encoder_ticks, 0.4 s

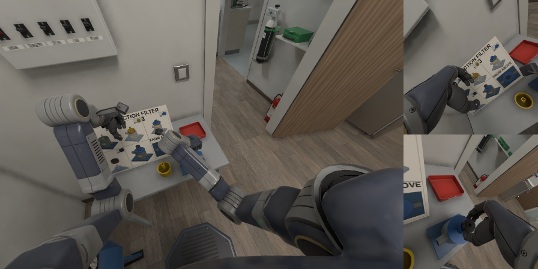R joints -29 27 -7 82 -34 -103 75, 494 -61 147, -1 0 -100, 66 -75 0, 29, tips 16 25 124, 24 69 125, 6 69 125, -10 40 64, -21 40 58. L joints 2 42 -1 106 1 -111 0, 523 200 335, 0 0 -100, -100 0 0, 44, tips 15 -17 124, 24 -76 125, 7 -76 125, -10 -40 66, -21 -39 60. Torso joints 695. Base. Camera 108 -17 750, 61 -16 -78, -25 -97 0
1713,2358,1967,2980,1656,878,2900,29,16,25,124,24,69,125,6,69,125,-10,40,64,-21,40,58,2066,2523,2034,3258,2061,784,2052,44,15,-17,124,24,-76,125,7,-76,125,-10,-40,66,-21,-39,60,695,0,0,2048

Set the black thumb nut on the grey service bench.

1852,2222,1952,3163,1889,1135,2337,14,16,43,120,23,61,123,5,61,123,-10,40,59,-21,39,54,2066,2524,2034,3257,2061,785,2052,44,15,-17,124,24,-77,125,7,-76,125,-10,-40,67,-21,-39,60,695,0,0,2048
